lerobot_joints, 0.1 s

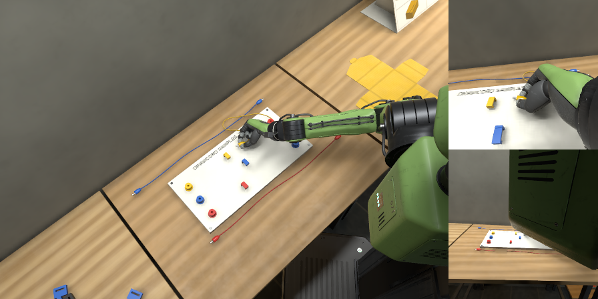R joints -18 37 113 -50 100, 460 -352 27, 54 30 -79, 49 -87 0, 1, tips 17 35 124, 17 58 125, 7 44 70, -10 40 62. Torso joints 717. Base. Camera 369 298 1104, 12 -49 -86, -99 -13 -6
{"j1.pos": -18.1, "j2.pos": 37.3, "j3.pos": 112.6, "j4.pos": -50.5, "j5.pos": 100.2, "grip.pos": 1, "thumb_x.pos": 17.2, "thumb_y.pos": 34.5, "thumb_z.pos": 123.9, "index_x.pos": 16.6, "index_y.pos": 57.7, "index_z.pos": 124.8, "middle_x.pos": 6.6, "middle_y.pos": 43.7, "middle_z.pos": 70.5, "ring_x.pos": -9.8, "ring_y.pos": 40.3, "ring_z.pos": 62.1, "t1.pos": 717.1, "forward.pos": 0.0, "left.pos": 0.0, "turn_left.pos": 0.0}

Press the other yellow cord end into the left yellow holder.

{"j1.pos": -17.8, "j2.pos": 37.6, "j3.pos": 113.5, "j4.pos": -51.9, "j5.pos": 100.4, "grip.pos": 0, "thumb_x.pos": 16.8, "thumb_y.pos": 46.5, "thumb_z.pos": 120.0, "index_x.pos": 18.3, "index_y.pos": 45.6, "index_z.pos": 120.2, "middle_x.pos": 6.6, "middle_y.pos": 43.7, "middle_z.pos": 67.5, "ring_x.pos": -9.8, "ring_y.pos": 40.3, "ring_z.pos": 59.5, "t1.pos": 717.0, "forward.pos": 0.0, "left.pos": 0.0, "turn_left.pos": 0.0}
